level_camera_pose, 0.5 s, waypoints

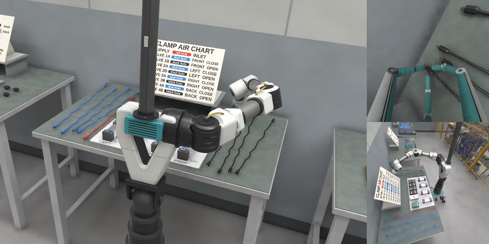R 386 942 1857, 26 74 62, -28 67 -69, 24, tips 0 -18 200, 16 9 200, -16 9 199. Base. Camera 1803, 2 48 87, 100 -5 0
R597735714526574562472567431024t500500500i500500500m500500500 B500500500

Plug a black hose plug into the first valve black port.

R597737714526574562472567431024i500500501
